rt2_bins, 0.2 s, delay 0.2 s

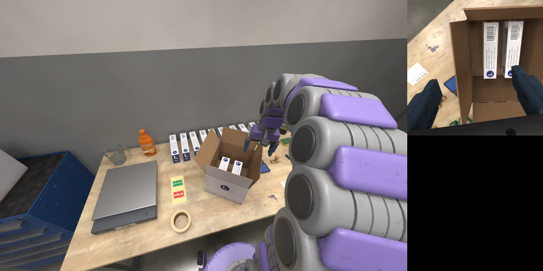R 467 -74 425, 1 0 -100, 18 98 0, 94. Base. Head 3 42. Camera 57 145 880, 74 4 -68, 5 -100 0

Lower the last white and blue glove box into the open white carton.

0 99 114 130 128 128 142 1 128 128 128 128 128
